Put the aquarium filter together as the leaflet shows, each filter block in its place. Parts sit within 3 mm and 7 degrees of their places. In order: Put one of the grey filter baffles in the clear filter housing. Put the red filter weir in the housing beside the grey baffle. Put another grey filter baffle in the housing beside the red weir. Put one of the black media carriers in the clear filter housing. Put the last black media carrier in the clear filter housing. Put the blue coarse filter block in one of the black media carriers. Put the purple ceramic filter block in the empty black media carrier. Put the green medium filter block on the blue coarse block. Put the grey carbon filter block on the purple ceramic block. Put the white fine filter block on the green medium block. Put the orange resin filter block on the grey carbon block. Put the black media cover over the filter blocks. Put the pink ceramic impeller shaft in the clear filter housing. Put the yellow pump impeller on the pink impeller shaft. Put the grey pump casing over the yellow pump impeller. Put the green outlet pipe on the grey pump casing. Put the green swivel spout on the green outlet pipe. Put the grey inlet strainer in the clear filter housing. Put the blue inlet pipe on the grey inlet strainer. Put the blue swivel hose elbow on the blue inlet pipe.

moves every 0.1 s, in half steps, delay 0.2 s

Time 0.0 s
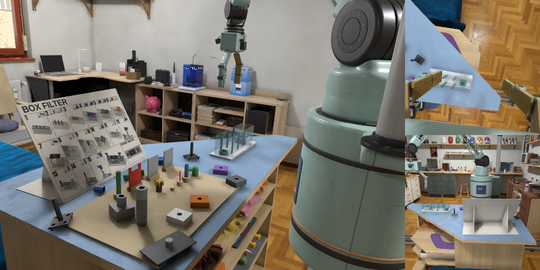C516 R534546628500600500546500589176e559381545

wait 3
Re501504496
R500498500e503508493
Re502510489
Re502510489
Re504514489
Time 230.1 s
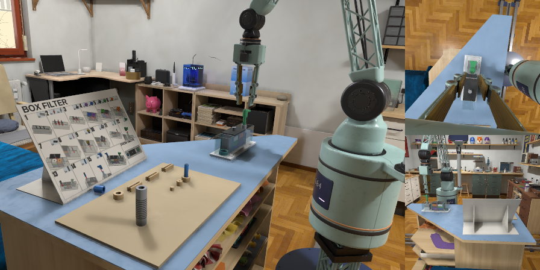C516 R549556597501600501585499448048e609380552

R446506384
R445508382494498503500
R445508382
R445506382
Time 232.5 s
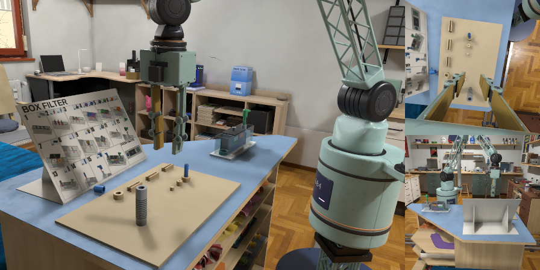C516 R478563446502600503588500453048e559407483

R467520433
R477524451
R485522472
R493518487
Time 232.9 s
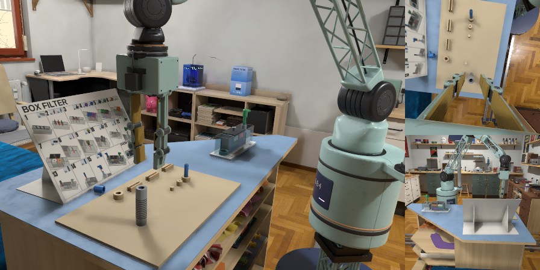C516 R470567429501600502588500453048e553415475

R497508496
hold
hold
hold
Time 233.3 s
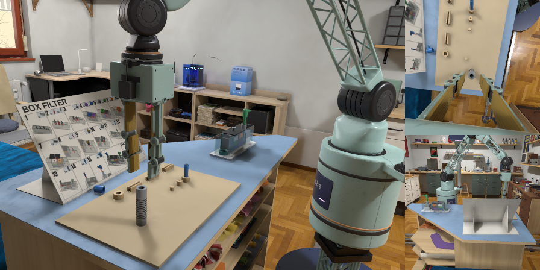C516 R469569427501600501589500453048e552416474

hold
R498516498
R497530496
R497544496
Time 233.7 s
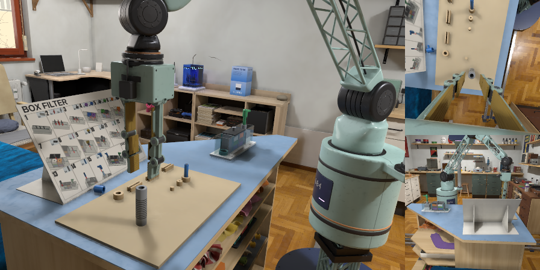C516 R469569427500600500588500453048e552416474

R500542498
R500540500
R500536500
R500528500
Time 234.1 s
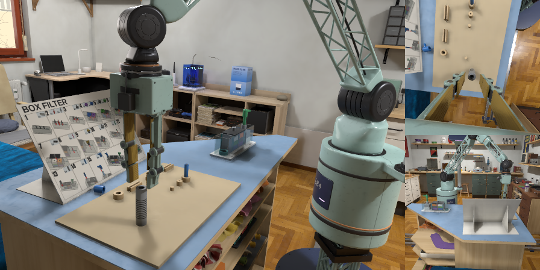C516 R469578427501600501588500453048e548420471

R500522500
R500510500
hold
hold
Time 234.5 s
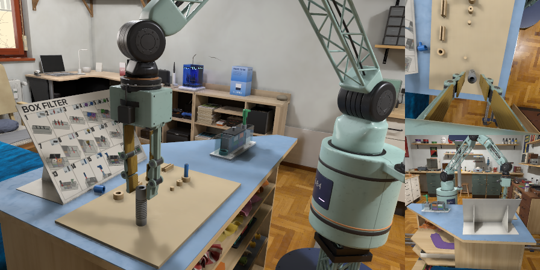C516 R469583427501600501588500453048e547422470

hold
hold
R500500500500500500467
hold
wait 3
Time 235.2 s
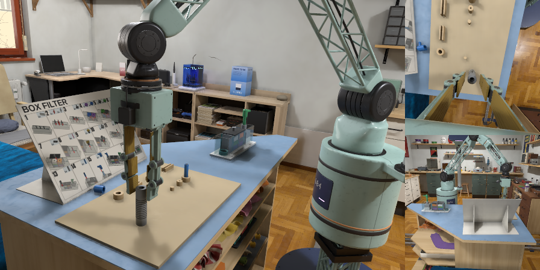C516 R469583427500600500588500453038e547422470

hold
hold
hold
R500484502
R503468507
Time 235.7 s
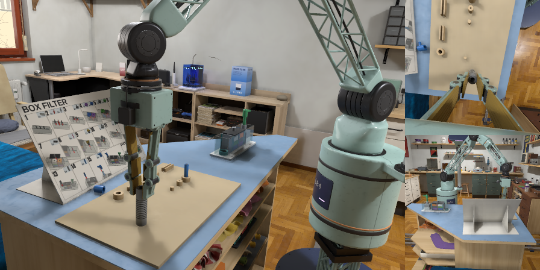C516 R469583427500600501588500453026e547422470

R514456532
R526458560
R538464584
R543470598
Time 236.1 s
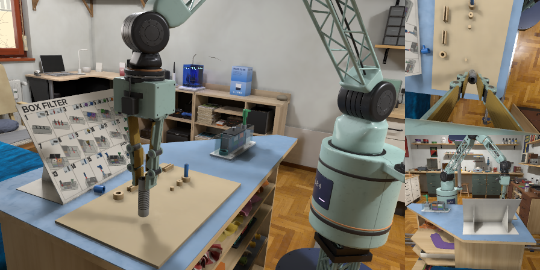C516 R471576433499600500589501453026e552415476

R546480603
R546482605
R546484605
R546482605
